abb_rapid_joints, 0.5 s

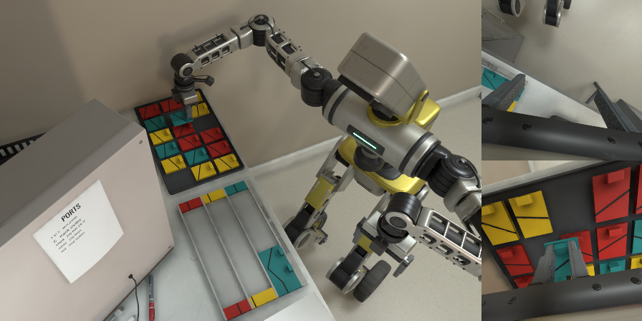R joints 79 106 -86 96 92 -83 9, 268 -586 61, 1 -1 -100, 33 94 0, 21. L joints 102 60 -76 130 -69 104 -106, 309 209 197, 0 0 -100, 0 100 0, 110. Torso joints 295. Base. Camera 872 309 1176, -42 -44 -80, -72 69 1
T_ROB_R: MoveAbsJ [78.7,106.3,-85.5,96.0,92.2,-82.5,8.8], vmax, fine, tool0;
T_ROB_R: g_MoveTo 20.8;
T_ROB_L: MoveAbsJ [101.9,59.7,-76.2,129.9,-69.5,104.2,-106.5], vmax, fine, tool0;
T_ROB_L: g_MoveTo 110.0;
Set_torso [294.9];
Set_base [0.0,0.0,0.0];

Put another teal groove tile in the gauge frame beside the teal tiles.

T_ROB_R: MoveAbsJ [79.8,102.8,-84.8,117.2,88.8,-83.0,33.8], vmax, fine, tool0;
T_ROB_R: g_MoveTo 0.0;
T_ROB_L: MoveAbsJ [101.9,59.7,-76.2,129.9,-69.5,104.1,-106.5], vmax, fine, tool0;
